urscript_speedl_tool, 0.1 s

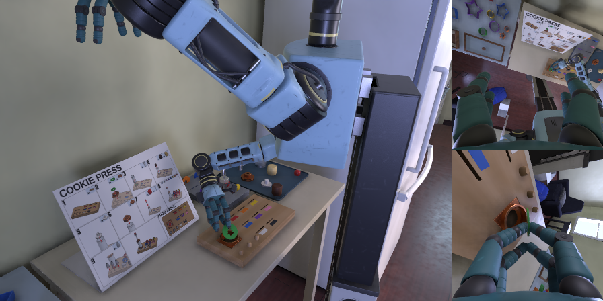R 3 668 902, 32 60 -73, 23 -80 -55, 0, tips 18 -5 130, 19 8 131, -19 4 130, -19 -6 130. L -227 76 727, 0 100 0, 33 0 95, 112, tips 19 66 131, 19 -66 131, -19 -66 131, -19 66 131. Base. Camera 745, 1 41 91, 100 -2 0

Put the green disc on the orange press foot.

speedl(in_tool([0.000, 0.000, 0.000, 0.00, 0.00, 0.00]), a=5) # right
rq_move(255) # right
set_thumb([0.000, 0.000, 0.000]) # right
set_index([0.000, 0.000, 0.000]) # right
set_middle([0.000, 0.000, 0.000]) # right
set_ring([0.000, 0.000, 0.000]) # right
speedl(in_tool([0.000, 0.000, 0.000, 0.00, 0.00, 0.00]), a=5) # left
rq_move(0) # left
set_thumb([0.000, 0.000, 0.000]) # left
set_index([0.000, 0.000, 0.000]) # left
set_middle([0.000, 0.000, 0.000]) # left
set_ring([0.000, 0.000, 0.000]) # left
set_base([0.000, 0.000, 0.00])
